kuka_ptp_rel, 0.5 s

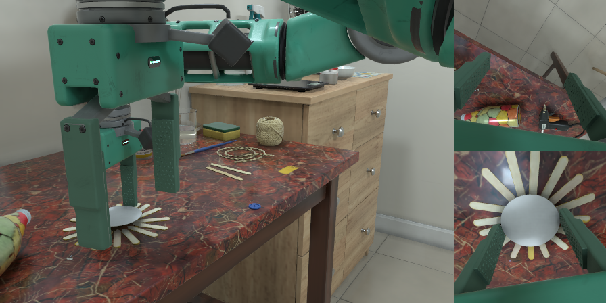R joints -4 21 33 36 145 109 146, 584 -197 20, 0 0 -100, -5 100 0, 75. L joints -26 -27 79 57 55 -141 81, 401 40 155, 0 0 -100, 0 100 0, 104. Torso joints 289. Camera 223 327 289, 31 -91 -27, -95 -32 -1

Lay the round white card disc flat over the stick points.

R: PTP_REL {A1 -0.02, A2 0.51, A3 -1.05, A4 -0.35, A5 0.62, A6 -1.25, A7 0.63}
R: GRIP(72.8)
